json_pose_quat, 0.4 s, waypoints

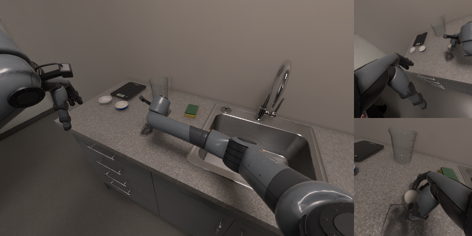R 765 -120 36, 27 34 -90, 67 -74 -8, 23, tips 17 19 108, 26 72 109, 6 45 63, -14 42 57. L 549 153 300, 0 0 -100, -100 0 0, 96, tips 17 13 122, 29 -106 123, 6 -107 125, -18 -107 121. Camera 131 -27 560, 73 -24 -64, -31 -95 0
{"right": {"position": [0.765, -0.120, 0.036], "rotation": [0.114, -0.913, -0.342, -0.193], "gripper": 0.023, "thumb": [0.017, 0.019, 0.108], "index": [0.026, 0.072, 0.109], "middle": [0.006, 0.045, 0.063], "ring": [-0.014, 0.042, 0.057]}, "left": {"position": [0.549, 0.153, 0.300], "rotation": [0.000, 0.707, -0.707, 0.000], "gripper": 0.096, "thumb": [0.017, 0.013, 0.122], "index": [0.029, -0.106, 0.123], "middle": [0.006, -0.107, 0.125], "ring": [-0.018, -0.107, 0.121]}}

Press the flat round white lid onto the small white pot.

{"right": {"position": [0.764, -0.120, 0.040], "rotation": [0.114, -0.914, -0.340, -0.190], "gripper": 0.027, "thumb": [0.017, 0.016, 0.108], "index": [0.026, 0.075, 0.109], "middle": [0.006, 0.045, 0.064], "ring": [-0.013, 0.042, 0.057]}, "left": {"position": [0.550, 0.153, 0.300]}}
